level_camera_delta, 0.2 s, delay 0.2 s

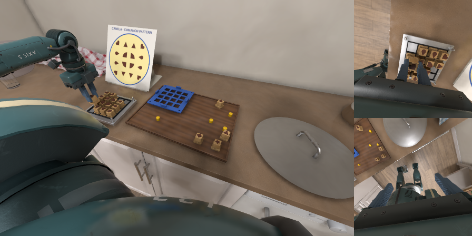R 288 -15 70, 0 100 0, 80 0 -60, 110. L -349 340 473, 1 100 0, 37 -1 93, 22. Base. Head 37 44. Camera 1346, 0 70 72, 100 0 0

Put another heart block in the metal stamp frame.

R500500500 L475507502500499501491
